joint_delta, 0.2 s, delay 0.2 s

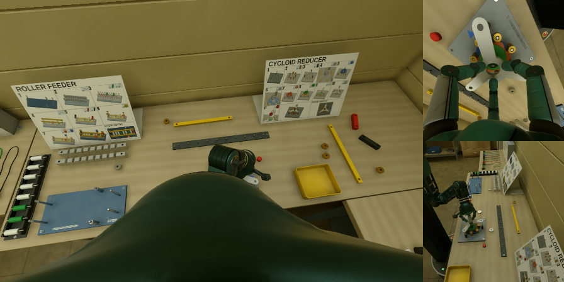R joints 14 -9 137 -31 -99 -141, 312 -118 110, 0 0 -100, -39 92 0, 35, tips 0 -25 150, 23 13 151, -22 13 151. Torso joints 716. Base. Camera 95 -5 792, 48 -4 -88, -8 -100 0

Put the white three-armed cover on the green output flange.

R491493474482510548485t500514494i478487488m522487488 B500500500
